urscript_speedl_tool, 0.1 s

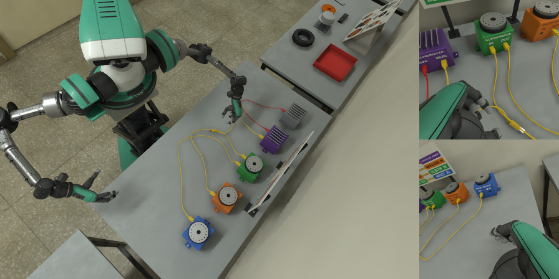R -350 1017 266, 47 57 68, 65 29 -70, 96, tips 15 -12 123, 21 106 124, 4 106 125, -13 107 122, -28 104 102. L 184 1106 654, -53 83 -16, -70 -33 63, 14, tips 15 -26 124, 15 -67 125, 7 -44 74, -10 -40 67, -21 -39 60. Base. Camera 1207, 8 90 43, 100 -9 0

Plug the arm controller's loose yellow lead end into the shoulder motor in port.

speedl(in_tool([0.000, 0.000, 0.000, 0.00, 0.00, 0.00]), a=5) # right
rq_move(0) # right
set_thumb([0.000, 0.000, 0.000]) # right
set_index([0.000, 0.000, 0.000]) # right
set_middle([0.000, 0.000, 0.000]) # right
set_ring([0.000, 0.000, 0.000]) # right
set_little([0.000, 0.000, 0.000]) # right
speedl(in_tool([0.056, 0.042, 0.072, -0.09, -0.11, 0.68]), a=5) # left
rq_move(217) # left
set_thumb([0.000, 0.000, 0.000]) # left
set_index([0.000, 0.000, 0.000]) # left
set_middle([0.000, 0.000, 0.000]) # left
set_ring([0.000, 0.000, 0.000]) # left
set_little([0.000, 0.000, 0.000]) # left
set_base([0.000, 0.000, 0.00])
